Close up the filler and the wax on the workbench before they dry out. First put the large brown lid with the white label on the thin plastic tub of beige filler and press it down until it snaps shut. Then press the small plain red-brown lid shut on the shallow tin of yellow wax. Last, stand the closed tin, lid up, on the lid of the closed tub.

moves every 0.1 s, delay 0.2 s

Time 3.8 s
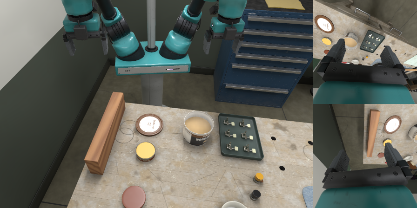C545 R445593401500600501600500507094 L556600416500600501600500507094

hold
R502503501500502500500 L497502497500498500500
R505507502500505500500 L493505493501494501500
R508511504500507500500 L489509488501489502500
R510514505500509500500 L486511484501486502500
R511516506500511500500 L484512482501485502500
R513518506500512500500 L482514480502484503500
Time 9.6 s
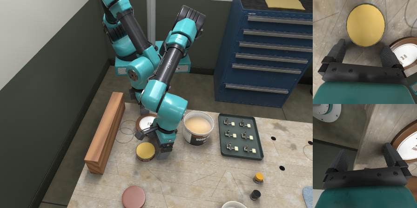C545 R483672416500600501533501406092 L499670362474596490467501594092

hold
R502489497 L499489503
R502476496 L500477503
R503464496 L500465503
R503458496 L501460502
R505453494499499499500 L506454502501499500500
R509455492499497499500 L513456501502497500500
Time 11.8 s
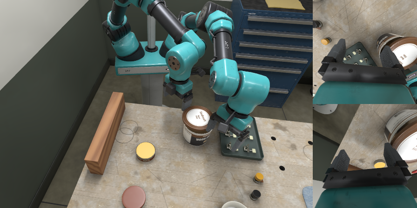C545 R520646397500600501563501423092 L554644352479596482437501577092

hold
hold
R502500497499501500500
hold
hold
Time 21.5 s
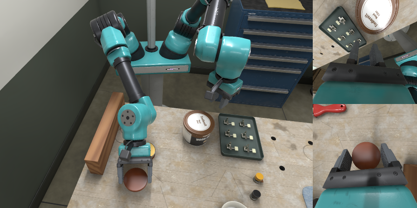C545 R483657324501570429400500498077 L555629382500600500437500578030

R507500546 L543486517
R507500544 L543486517
R506501538 L540487515
R505502533 L538487515
R504503526 L534489513501500499500
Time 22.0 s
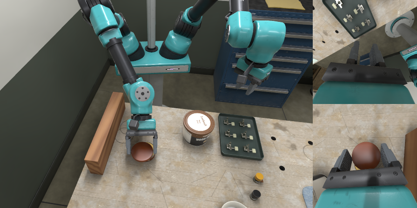C545 R487657350501570429400500498077 L581620391500600499437500578030

R503503519 L528491511
R502502511 L521493508
R500501505 L516495506
L509497503
R500500500
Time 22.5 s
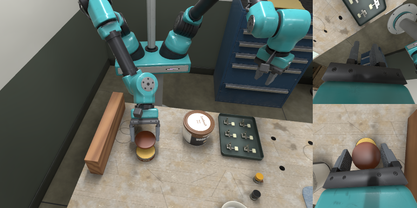C545 R489658359501570429400500498077 L594616396500600500437500578030

L500500500
hold
R500500499
R500501493
R501503486
R501506484
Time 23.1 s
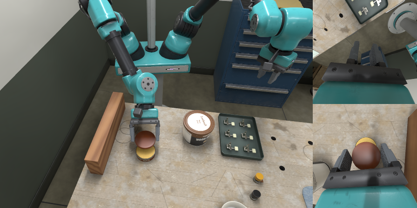C545 R489658359501570429400500498077 L596616397500600500437500578030

R501509487
R501510492
R500510497
R500508500
R500506500
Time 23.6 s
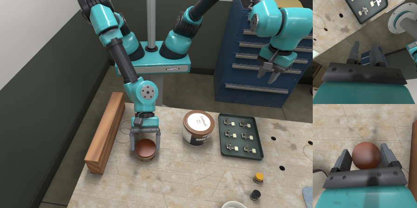C545 R489662353501571429400500498077 L596616396500600500437500578030

R501505500
R500504500
R500503500
hold
hold
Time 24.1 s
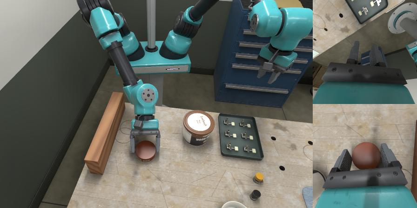C545 R489665353501570429400500498077 L596616396500600500437500578030

hold
R500503500
R500505500
R500506500
R500509500
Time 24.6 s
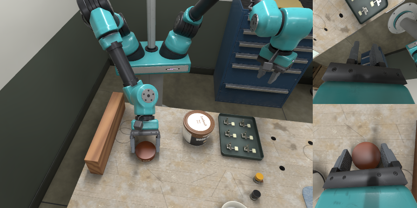C545 R489665353501570429400500498077 L596616397500600500437500578030

R500510500501500500500
R500510500
hold
R500509500
hold
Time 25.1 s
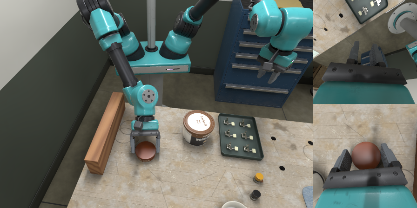C545 R489666353501570429400500498077 L596616397500600500437500578030

hold
R500502500
R501496500
R503487501
R507476503
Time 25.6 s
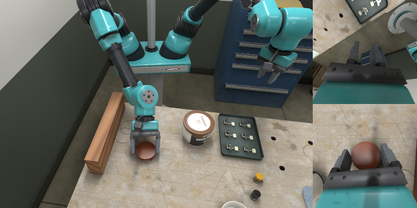C545 R489666353501570429400500498077 L596616396500600500437500578030

R510464505
R513456506
R518453507
R523454509
R533466513
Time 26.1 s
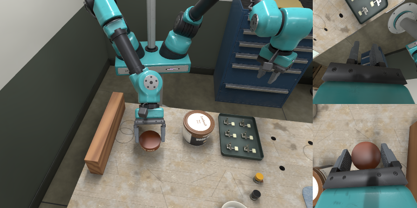C545 R496646355502571429400500498077 L596616396500600500437500578030

R543479518
R549491520
R549497520
R548500519
R544501518
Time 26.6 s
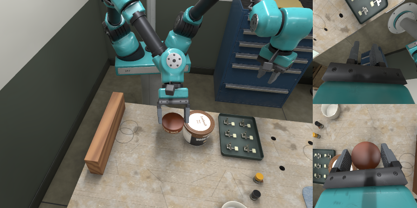C545 R516636363501571429400500498077 L596616396500600500437500578030

R539506515
R530509512
R520513508
R511513504
R505511502
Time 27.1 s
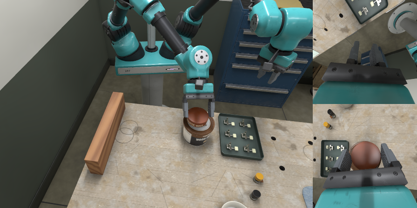C545 R537640371501571429400500498077 L596616397500600500437500578030

R502506501
R500503500
hold
hold
R500500500500500500517
